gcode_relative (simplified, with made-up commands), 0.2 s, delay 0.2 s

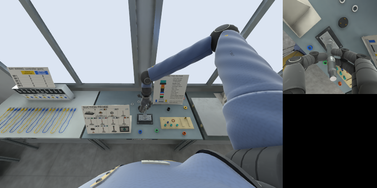R 600 -128 202, 1 -1 -100, 66 -75 1, 7, tips 0 -17 158, 15 12 160, -15 13 160. Base. Head -9 48. Camera 136 -18 947, 66 -10 -75, -16 -99 0

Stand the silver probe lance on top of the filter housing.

G91 G1 X0.1 Y1.3 Z-13.5 A-1.5 B0.0 C0.0 S0.0
